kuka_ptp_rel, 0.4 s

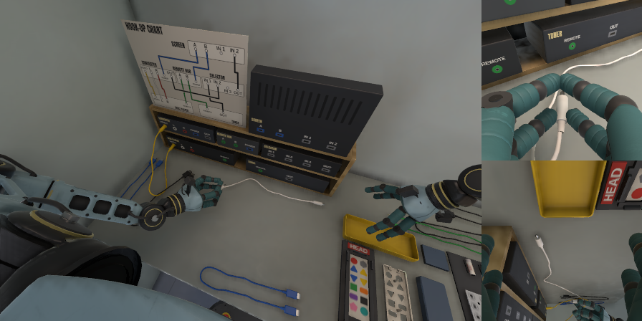R joints 72 52 -83 83 108 -70 -161, 515 -193 922, -4 50 -87, -100 -8 0, 112, tips 19 -66 131, 19 66 131, -19 66 131, -19 -66 131. L joints 13 85 -73 122 -80 -36 -132, 420 264 881, 87 -38 -31, -41 -91 -4, 0, tips 19 4 131, 19 -8 131, -19 -12 131, -19 12 131. Torso joints 733. Base. Head 26 49. Camera 123 34 1430, 59 29 -75, 43 -90 0

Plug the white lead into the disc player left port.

L: PTP_REL {A1 -1.79, A2 0.35, A3 -0.31, A4 -2.91, A5 6.43, A6 -8.14, A7 -1.45}
L: GRIP(0.5)
